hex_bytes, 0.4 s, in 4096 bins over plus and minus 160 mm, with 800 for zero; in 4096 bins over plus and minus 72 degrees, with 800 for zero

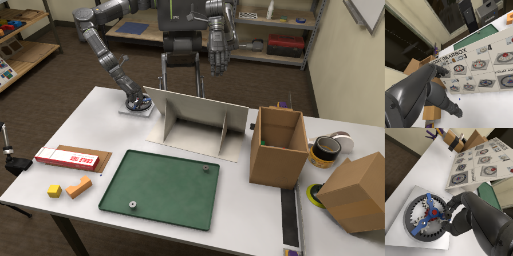R -268 807 1078, -1 100 1, 90 1 -44, 28, tips 14 25 124, 24 68 125, 6 69 126, -10 40 65, -22 39 58. L 94 566 1003, 0 100 0, -9 0 100, 96, tips 15 12 123, 21 -106 124, 4 -106 125, -13 -107 122, -28 -104 102. Base. Camera 871, 1 67 74, 100 -2 0

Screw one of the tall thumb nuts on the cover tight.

8078007FE7FD7FF342B3E800800800800800800800800800800800800803800812800800800800800800000800800800800800800800800800800800800800800800800800800
